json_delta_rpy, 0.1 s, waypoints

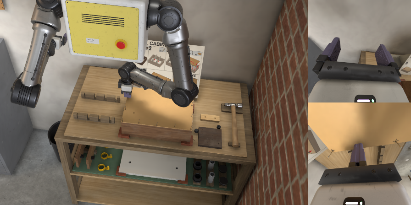R 130 -51 145, 0 1 -100, -100 0 0, 0. L 249 342 392, 97 5 -22, 3 -100 -8, 94. Base. Camera -1106 -267 1416, 69 4 -73, 11 -99 5

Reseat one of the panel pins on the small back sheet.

{"right": {"position": {"x": -2.7, "y": -3.2, "z": -18.2}, "rotation": {"roll": -0.2, "pitch": 0.0, "yaw": -0.3}}, "left": {"position": {"x": -0.3, "y": 0.2, "z": -0.2}, "rotation": {"roll": -0.1, "pitch": 0.3, "yaw": -0.2}}, "base": {"forward": 0.0, "left": 0.1, "turn_left": 0.0}}
